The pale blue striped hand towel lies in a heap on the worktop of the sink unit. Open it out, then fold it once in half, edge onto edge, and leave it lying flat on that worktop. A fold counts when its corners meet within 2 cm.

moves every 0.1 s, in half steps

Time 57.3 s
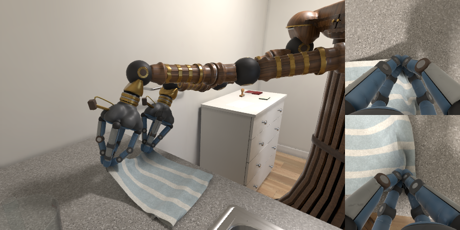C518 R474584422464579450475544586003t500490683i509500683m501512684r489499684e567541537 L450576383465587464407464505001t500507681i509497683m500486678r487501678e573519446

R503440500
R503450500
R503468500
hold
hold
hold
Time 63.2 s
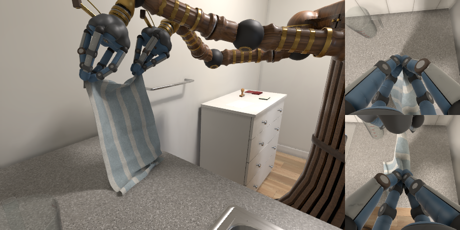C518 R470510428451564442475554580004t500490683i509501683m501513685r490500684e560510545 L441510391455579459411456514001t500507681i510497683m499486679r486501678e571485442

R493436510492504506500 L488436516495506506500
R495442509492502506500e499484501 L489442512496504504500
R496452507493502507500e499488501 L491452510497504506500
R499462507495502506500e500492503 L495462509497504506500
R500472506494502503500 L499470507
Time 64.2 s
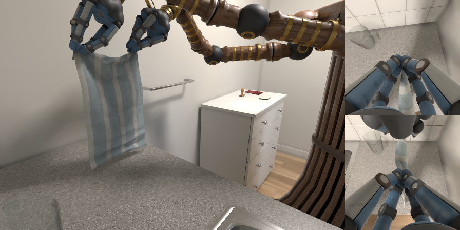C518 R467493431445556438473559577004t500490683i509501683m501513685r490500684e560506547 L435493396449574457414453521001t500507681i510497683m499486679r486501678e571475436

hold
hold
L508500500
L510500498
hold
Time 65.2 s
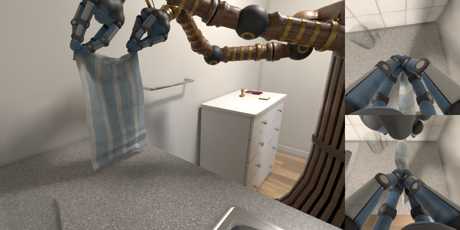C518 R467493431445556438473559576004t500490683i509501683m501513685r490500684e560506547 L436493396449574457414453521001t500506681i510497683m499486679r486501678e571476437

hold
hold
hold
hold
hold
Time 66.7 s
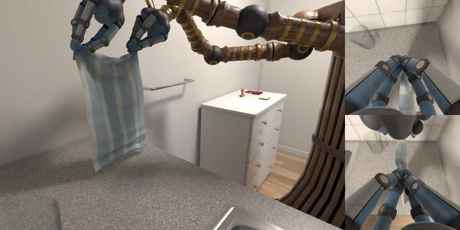C518 R467493431445556438473559576004t500490683i509501683m501513685r490500684e560506547 L436493396449574457414453521000t500506680i510497683m499486679r486501678e571476437

hold
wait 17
Rm499483492
hold
hold
Le496486475
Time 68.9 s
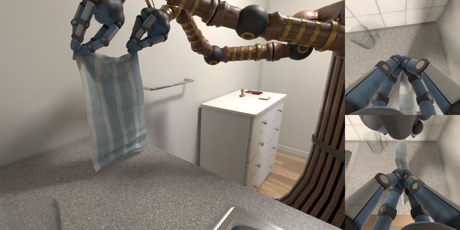C518 R467493431445556438473559576004t500490683i509501683m501513685r490500684e560506547 L436493396449574457414453520000t500505680i511496684m499486679r486501678e571476437

hold
Le498482479
R504496498
Le498482482
hold
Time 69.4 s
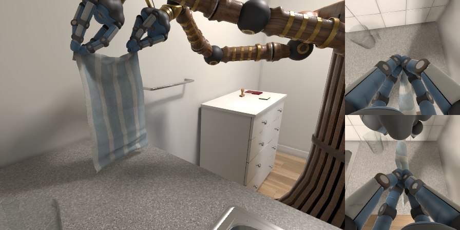C518 R467493431445556438473559576004t500490683i509501683m501513685r490500684e560506547 L436493396449574457414453520000t500505680i511496684m499486679r486501679e572472438

Le496484475
hold
Le495488476
hold
R507508495 L511506497e497496492
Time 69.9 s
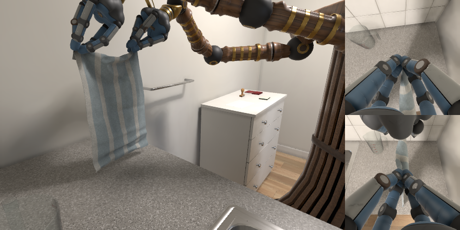C518 R467493431445556438473559576004t500490683i509501683m501513685r490500684e560506547 L436493395449574457414453521000t500505680i511496684m499486679r486501679e574467438

R514520491 L518522489e501502511
R523530481 L529530480
R537536469 L541534470
R554530452e501524487 L556530453
R571520437e499516480 L571518437500498500500e526472537
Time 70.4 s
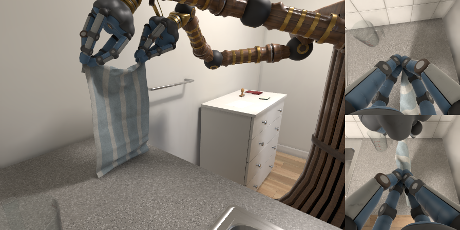C518 R477502423445556438473559576004t500490683i509501683m501513685r490500684e561512546 L446502387448574457415452521000t500505680i511496684m499486679r486501679e579465452

R579518431e499514472 L580516430e531446523
R582522428e498516466 L583520430e530440508
R577530430e499528459 L579530431e523456502
R572544433500500500500e507566442 L572544436
R566556439e518602424 L566554439e502498504
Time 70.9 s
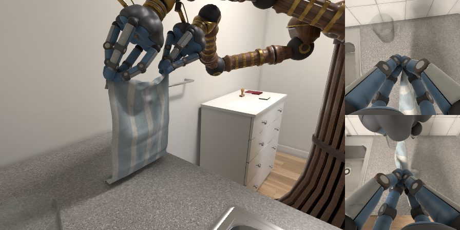C518 R498511404445556438473559576004t500490683i509501683m501513685r490500684e561520536 L466511369448574457415452520000t500505680i511496684m499486679r486501679e589449458

R565564440e530616416 L565560443e495516506
R562566443e540616415 L564564445e492520503
R562566443e550612416 L564564445e489520498
R563568446e560608416 L564568445e481530497
R561572448e570604420 L563570446e476544500
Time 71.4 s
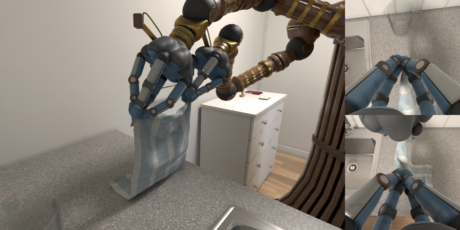C518 R514529389446556438473559576004t500490683i509501683m501514685r490500684e573551514 L483530353448574457415452520000t500505680i511496684m499486679r486501679e589451459

R557576449e573594429 L560572449e473554500
R556578451e567578447 L557574452e471558496
R555578455e567570456 L555578455e470560492
R553580456 L553580456e467570489
R553582456 L553580456e468572487
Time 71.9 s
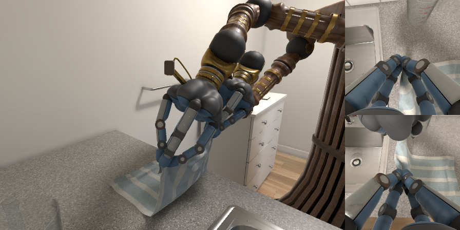C518 R529552375445556438473559576004t500490683i509501683m501514685r490500684e591572500 L498551340449574457414452520000t500505680i511496684m499486679r486501679e582465459

R549582458e564554474 L550582459e469568483
R548586460 L548584462e471570476
R548590462 L548586462e474574479
R540582468 L541582467
R534574474 L536574473
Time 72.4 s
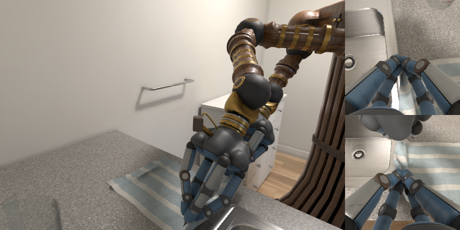C518 R541575365445556438474558577004t500490683i509501683m501514685r490500684e606584496 L510575329449574457414452520000t500505680i511496684m499486679r486501679e575484454

R529562480e548530489 L529562480
R525552485e546526488 L522552485
R519542488 L518540489
R512528492 L514528494
R508518497 L508516497
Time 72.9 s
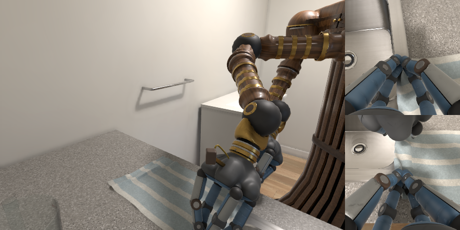C518 R546587360445556438473559577004t500490683i509501683m501514685r490500684e615589494 L515587325449574457414452520000t500505680i511496684m499486679r486501679e573497451

hold
hold
L503498503
hold
hold
R500496503 L499496504
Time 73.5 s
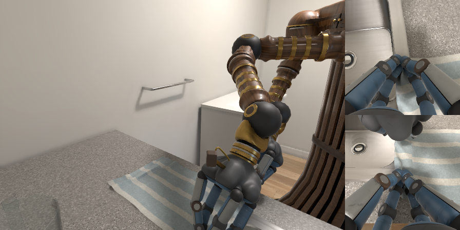C518 R546588360445556438473559577004t500490683i509501683m501514685r490500684e616590494 L515588325449574457414452520000t500505680i511496684m499486679r486501679e573498451

hold
L500498503
hold
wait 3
R502498504
hold
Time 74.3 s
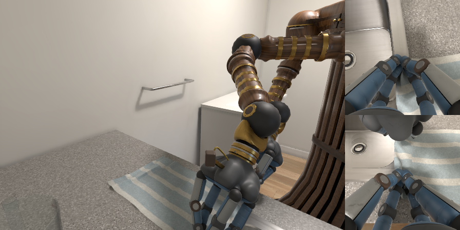C518 R545588361445556438473559577004t500490683i509501683m501514685r490500684e616590495 L514588325449574457414452520000t500505680i511496684m499486679r486501679e573498451

hold
hold
hold
hold
hold
hold
hold
hold
hold
hold
hold
hold
hold
hold
hold
hold
hold
hold
hold
hold
hold
Ri487499494
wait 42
R501496501 L500494503
R496486507 L495484509
R489472515501502499500 L488474516501502499500
R480458525503502497500 L479460526
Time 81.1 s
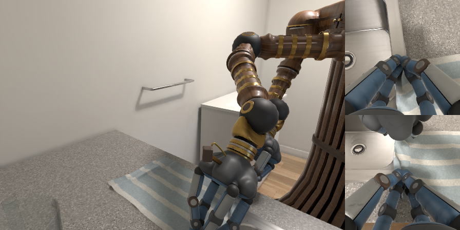C518 R544585362445556439474558577004t500490683i509501683m502514685r490500684e615589494 L513585327449575458414453520000t500505680i511496684m499486679r486501679e573495451

R472448531503500497500 L470446533500500497500
R462436541504500496500e455472502 L461434543501500496500
R453426549505502494500e446462503 L451428550504502496500
R449426553507502493500e446458503 L446426556504502496500
R449428553507502493500e448456501 L446426556503502494500
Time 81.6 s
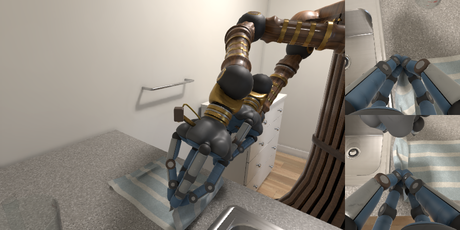C518 R533568373447561442477556580004t500490683i509501683m502514685r490500684e604581495 L500568339451577460413455520000t500505680i511496684m499486679r486501679e577476455

R446432556507502493500e448456504 L445432558503502494500
R443438559508502494500e449456505 L442440561504502496500
R436460564508504494500e455462513 L435462568505502494500
R434486567507504493500 L430486571505504494500
R432512568508502491500 L430512571504504496500
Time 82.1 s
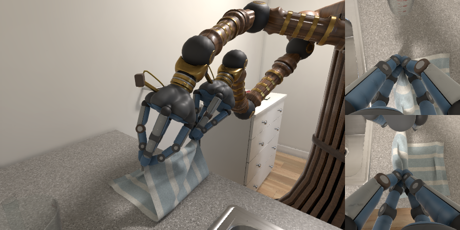C518 R516556390449568447483552584004t500490683i509501683m502514685r490500684e592572498 L483556356454581464411459521000t500505680i511496684m499486679r486501679e580470458

R437532567508502491500 L432532568504502496500e484554496
R439544564507504493500 L437544567504502496500e481556488
R443548559507504495500 L441550562504504496500
R449550553507502495500 L447552558
R456548549505502494500 L453548549504504498500
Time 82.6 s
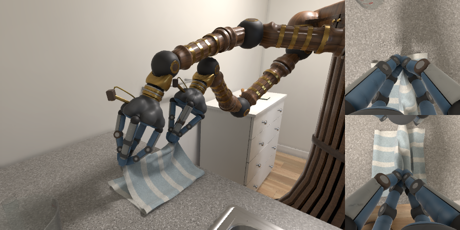C518 R499569406453575453488547588004t500490683i509501683m502514685r490500684e589572505 L465569373458585467409463521000t500505680i511496684m499486679r486501679e577485457

R466546540504502496500 L462546541
R472542531504502498500e497500519 L470542533503502500500e485544475
R477538525504502498500 L477536525503502500500e485534472
R483530522 L482530519
R488522516501500499500 L488524516
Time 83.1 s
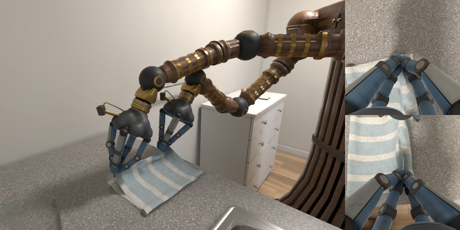C518 R491580414455578457491544589004t500490683i509501683m502514685r490500684e589573510 L456580382459586470409464522000t500505680i511496684m499486679r486501679e574495453

R492514512 L492516512
R497506506 L497504506501502499500
hold
L504498498501500501500
hold
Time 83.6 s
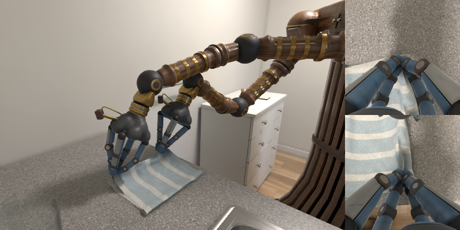C518 R489583416455579457491544589004t500490683i509501683m502514685r490500684e589573510 L455583383459587471409465522000t500505680i511496684m499486679r486501679e574497452

hold
hold
hold
R503498500 L503496500
L503494500
hold
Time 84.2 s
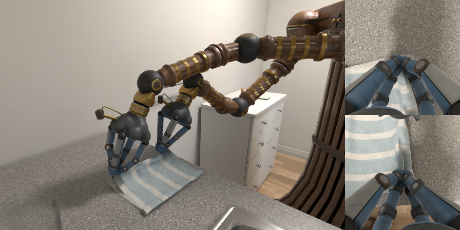C518 R489583416455579457491544589004t500490683i509501683m502514685r490500684e589573510 L455583383459587471409464522000t500505680i511496684m499486679r486501679e574497452

hold
L503498500
hold
hold
R503498500
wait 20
R501508499 L503508500
R501518499t500515492i482499491m498478489r519500491 L503518497t500491496i481504491m501510495r509499495
R501522496t500516492i480499490m498476488r521500490 L503522494t500490494i479504489m501511493r511499493
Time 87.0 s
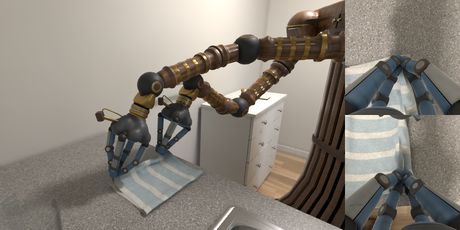C518 R489585415456579457491544589004t500490683i509501683m502514685r490500684e590574510 L455585383459587471409464522000t500505680i511496684m499487678r486501679e573499452

R503522494 L504520493m501512494
R508520491i480499490 L508516491t500490495i479504489
R512516490t500516491r521500489 L512512490r511499494e497508489
R514512488 L514512488e497510489
R512512490m499476488 L514512488t500490494e494510486
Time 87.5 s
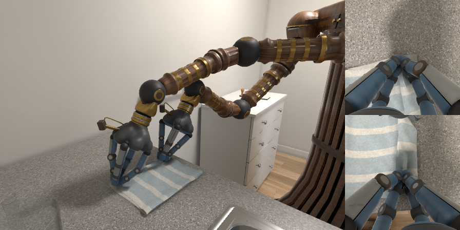C518 R491590413456579457491544589003t500490682i508501683m501514685r490500684e592576509 L456590380459587471409464522000t500504680i511496684m499487678r486501678e573500451

R508508494t500511493i486499493m499481490r516500492 L508508494t500495496i485504491m501508495r508499496
R504504498t500507495i492499495m499487492r510500494 L501502499t500501498i492504494m501506499r506499499
R500500500t500499496i504499497m499499495r499500495 Lt500510500i507504498m500498501r499499501
R496498502t500504497i500499497m498492494r503500495 L497496500t500505499i499503495m500503500r504499500
R496496502t500499497i503500495m498497493r498500494 L496496502t500508499i503502496m500497499r499498499
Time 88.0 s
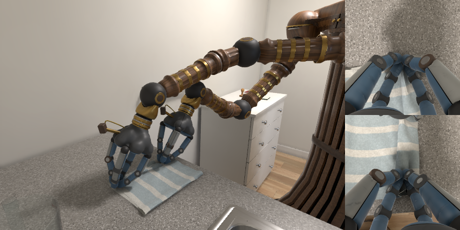C518 R491592412455579457491544589006t500488680i510500682m501514682r488500681e593576508 L456591379459587471409464522005t500511679i514499681m500487679r485501680e573501450

R497494503t500502499i500500497m498494494r502500495 L496496502t500502499i499501497m501500499r502499499
R497494503t500496499i504499498m499500493r496501495 L496494502t500507500i505500499m500494499r496498499
R496494502t500498500i502499499m499499495r498501497 L497494503t500503501i503500501m500496500r497499500
R496494502t500493500i507499500m499505496r492501498 L497496503t500508500i508500500m500491500r492500500
R497494500t500496500i504500500m499504499r494501500 L496496502t500503500i503500500m500497500r496501500
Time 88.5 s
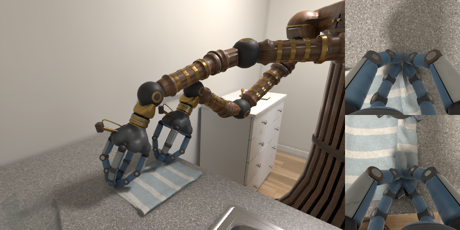C518 R489591412455579457491544589010t500485679i515500679m500514675r484500675e592575508 L455591379459587471409464522017t500518679i518500679m500481678r482499679e572502449

R499496501t500492500i508500500m500510502r491501502 L496496502t500507500i508500500m500493500r492501500
R497496503t500496499i504500500m501506504r497500503 L497494503t500502500i504500500m500498500r497500500
R497496503t500492500i509500500m501509504r493500503 L497494503t500507500i508500500m500493500r492500500
R496494502t500496500i505500500m500504502r498500502 L497494503t500503500i503500500m500497500r497500500
R497494500t500492500i509500500m500507501r493500501 L497496500t500507500i508500500m500492500r492500500
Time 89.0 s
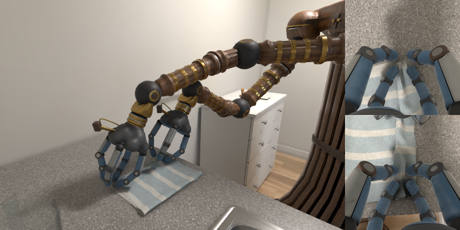C518 R488590412455579457491544589031t500475679i525500679m500525678r475500679e591574508 L453590380459587471409464522033t500527679i526500678m500474678r474500678e572502448

R497494500t500498500i503500500m500502500r498500500 L497496500t500503500i503500500m500497500r497500500
R497496503t500493500i507500500m500507500r493500500 L497496500t500507500i508500500m500492500r492500500
R497496503t500493500i508500500m500508500r492500500 L496494502t500506500i507500501m500493501r493500501
hold
Li503500500
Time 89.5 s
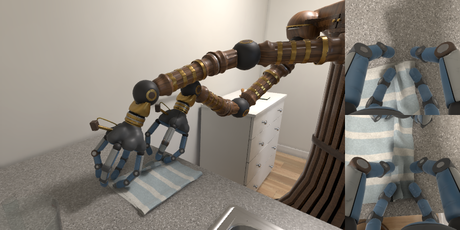C518 R487589412456579457491544589049t500465679i534500679m500534679r466500679e590573508 L451590380459587471409464522050t500535679i535500679m500465679r465500679e571503446

Lt500501500r499500500
R501498501
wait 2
L499496504
L496494507
L496496510
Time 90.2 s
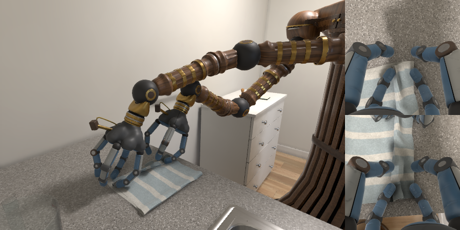C518 R487589412455579457491544589052t500464679i536500679m500536679r464500679e590573508 L451589380459587471409464522052t500536679i536500679m500464679r464500679e571503446

L496496510
L495496509
L495498509
L496498510
L496498510
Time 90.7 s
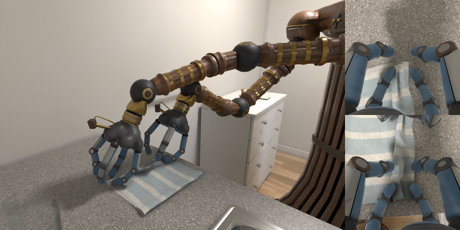C518 R487589412455579457491544589052t500464679i536500679m500536679r464500679e590573508 L448589383459587471409464522052t500536679i536500679m500464679r464500679e571505445

hold
L501498501
hold
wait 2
R503500500t500497500i502500500m500503500r497500500
R503498497i503500500
